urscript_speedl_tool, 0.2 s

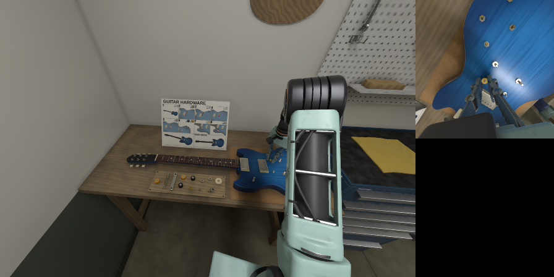R 346 613 521, 0 100 -1, 72 0 -70, 16. Base. Head 15 42. Camera 687, 0 67 74, 100 0 0

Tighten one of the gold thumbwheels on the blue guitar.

speedl(in_tool([0.000, 0.000, 0.000, 0.01, -0.01, 0.42]), a=5)
rq_move(255)
set_base([0.000, 0.000, 0.00])
set_head([0.00, 0.00])
